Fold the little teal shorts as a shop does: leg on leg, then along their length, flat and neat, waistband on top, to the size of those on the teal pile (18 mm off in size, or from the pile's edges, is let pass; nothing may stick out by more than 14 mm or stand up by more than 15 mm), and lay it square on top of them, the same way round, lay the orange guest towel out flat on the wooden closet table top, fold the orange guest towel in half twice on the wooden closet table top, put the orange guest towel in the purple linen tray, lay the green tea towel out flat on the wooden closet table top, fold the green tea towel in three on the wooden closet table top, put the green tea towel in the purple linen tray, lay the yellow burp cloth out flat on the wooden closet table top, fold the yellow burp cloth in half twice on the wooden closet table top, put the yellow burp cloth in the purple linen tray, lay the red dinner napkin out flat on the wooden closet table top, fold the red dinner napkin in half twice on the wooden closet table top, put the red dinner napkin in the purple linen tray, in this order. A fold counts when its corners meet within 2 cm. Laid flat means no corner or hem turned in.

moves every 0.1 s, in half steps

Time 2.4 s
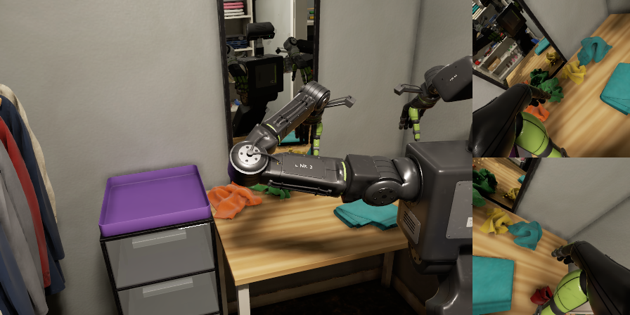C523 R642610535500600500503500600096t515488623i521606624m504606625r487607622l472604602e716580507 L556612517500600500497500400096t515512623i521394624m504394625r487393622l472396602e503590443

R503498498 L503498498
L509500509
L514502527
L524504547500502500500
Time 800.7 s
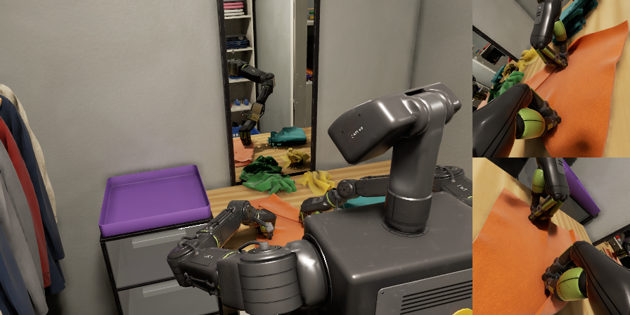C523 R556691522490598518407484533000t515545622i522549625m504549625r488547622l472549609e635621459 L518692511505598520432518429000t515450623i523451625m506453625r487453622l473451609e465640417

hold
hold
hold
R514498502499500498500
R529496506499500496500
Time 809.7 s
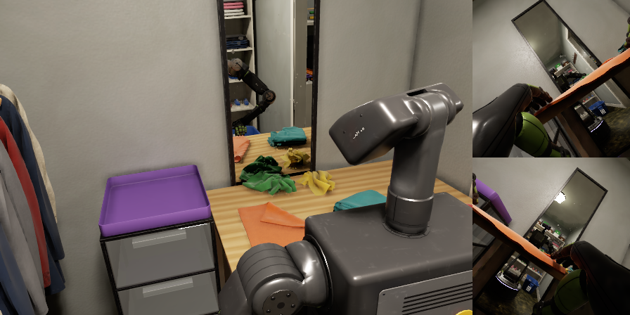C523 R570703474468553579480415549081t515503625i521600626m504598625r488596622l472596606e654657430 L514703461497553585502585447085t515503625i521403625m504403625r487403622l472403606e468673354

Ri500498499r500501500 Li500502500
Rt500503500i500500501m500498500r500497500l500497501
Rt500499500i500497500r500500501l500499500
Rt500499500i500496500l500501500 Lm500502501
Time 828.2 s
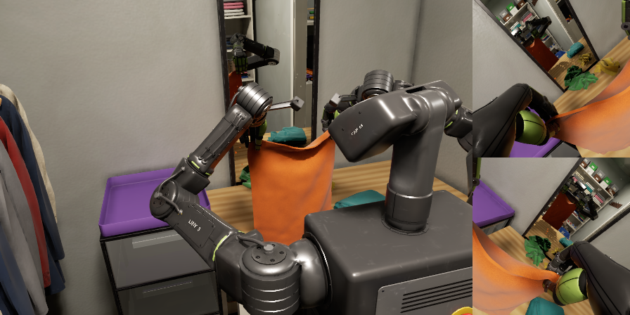C523 R565593494491597523463475589002t516540622i521558624m504557624r487554621l472556609e648585454 L511593482499597524504524403001t515461624i522444625m504445625r487450622l473447609e460603423

hold
hold
hold
hold
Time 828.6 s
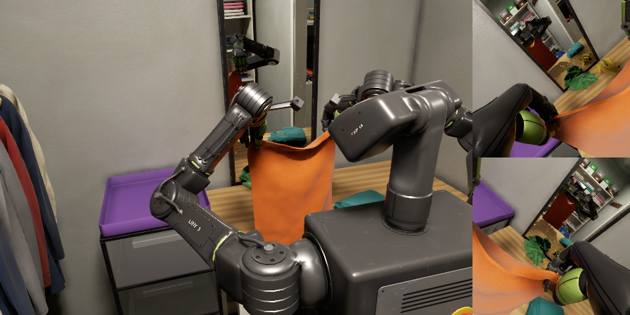C523 R565593494491597523463475589002t516540622i521558624m504557624r487554621l472556609e648585454 L511593482499597524504524403001t515461624i522444625m504445625r487450622l473447609e460603423

hold
hold
hold
hold
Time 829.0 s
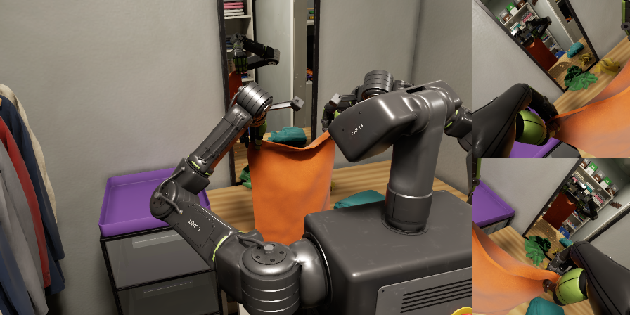C523 R565593494491597523463475589002t516540622i521558624m504557624r487554621l472556609e648585454 L511593482499597524504524403001t515461624i522444625m504445625r487450622l473447609e460603423

hold
hold
L499498498
R500498500 Le492490493
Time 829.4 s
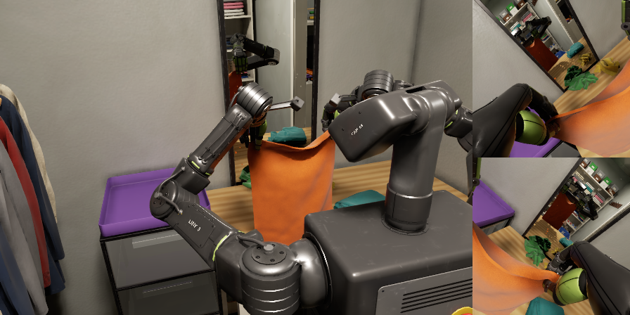C523 R565593494491597523463475589002t516540622i521558624m504557624r487554621l472556609e648585454 L511593482499597524504524403001t515461624i522444625m504445625r487450622l473447609e460603423

R501500502 L496500501
R502500503 L494500502e489492491
R502498506 L496500505
R500504510 L496504508
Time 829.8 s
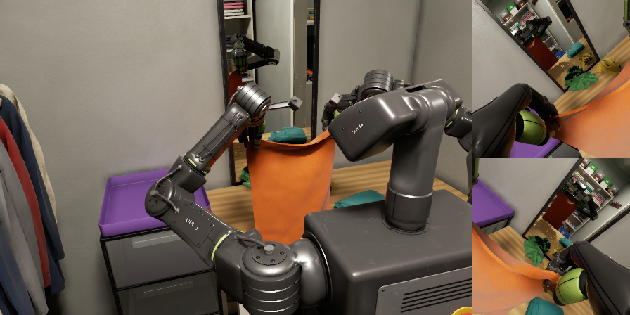C523 R565593495491597523463475589002t516540622i521558624m504557624r487554621l472556609e648585454 L510593483499597525504525403001t515460624i522444625m504445625r487450622l473447609e458601422

R499512513 L495512514
R497510517 L496510518
R494514519 L497514520503500500500
R494518522501500502500 L497518522
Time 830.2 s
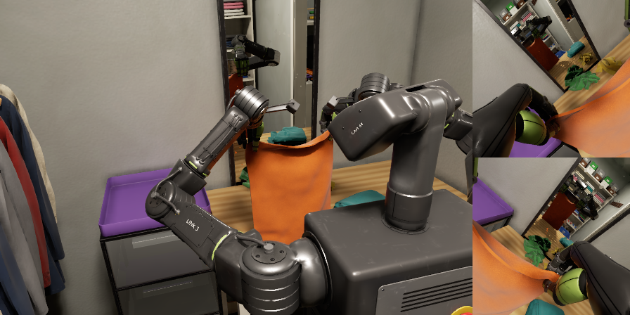C523 R564597499491597523463475589002t516540622i521558624m504557624r487554621l472556609e647587454 L509596487499597525504525403001t515460624i522444625m504445625r487450622l473447609e458603422

R495520524 L493520525
R493522525503500500500 L493522525
R493522525 L493522525503500500500
R496522525503500500500 L495522524
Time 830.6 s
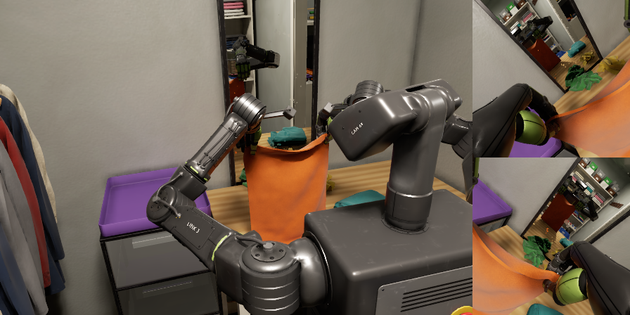C523 R563602505490597524463474589002t516540622i521558624m504557624r487554621l472556609e646590456 L507601493499597526504526403001t515460624i522444625m504445625r487450622l473447609e458607422

R497524527504502502500 L493526525503500500500
R497526527 L496528525504500499500
R496530528503500500500 L496530525
R494530526 L496532528503500500500
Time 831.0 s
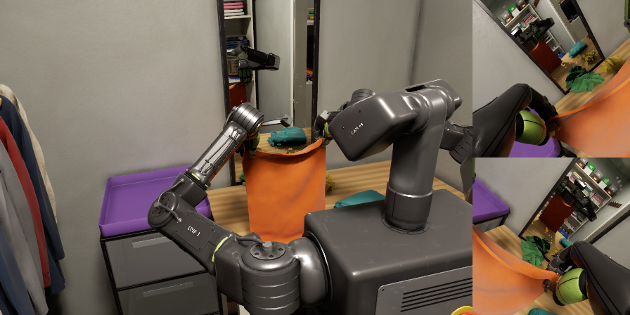C523 R562608512490596526464472589002t516540622i521558624m504557624r487554621l472556609e646594457 L506608499499596528504528404001t515460624i522444625m504445625r487450622l473447609e458611422

R492532526504500502500 L496532528504500502500e508528504
R493532528 L496532528504500499500
R493532528503500500500e491516504 L494530529504500499500
R494526529504500502500 L494528529
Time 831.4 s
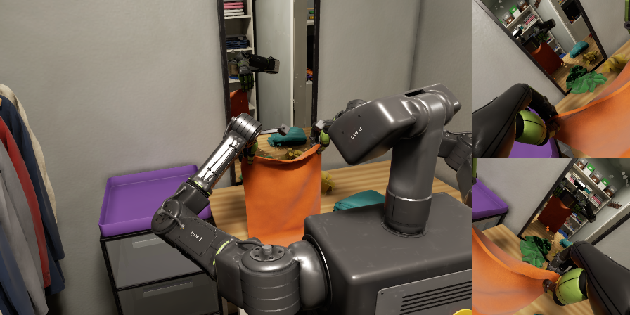C523 R560615518489595528464470588002t516540622i521558624m504557624r487554621l472556609e644599458 L505615506499595530504530405001t515460624i522444625m504445625r487450622l473447609e459616422

R494530529504500502500 L493530528506500501500
R496530528507500502500 L492528526507500500500
R496532528507500502500 L490530527507500500500
R496530528507500502500 L490528527507500500500
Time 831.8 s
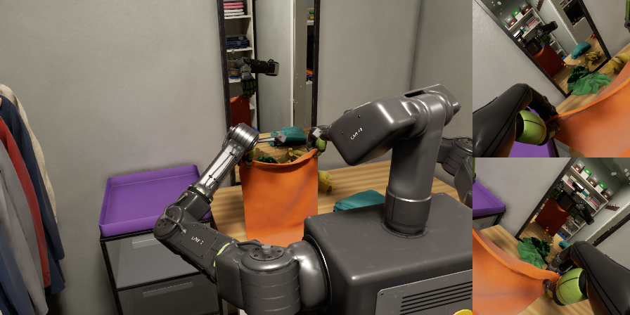C523 R559622525487594531464466587002t516540622i521558624m504557624r487554621l472556609e643603458 L503622513499594534504534406001t515460624i522444625m504445625r487450622l473447609e460621422

R493530528507500502500 L492530526506500501500
R492528526507500502500 L493528525506500501500
R493528525507500502500 L494530526507500500500
R496526525505500504500 L496526528508500501500
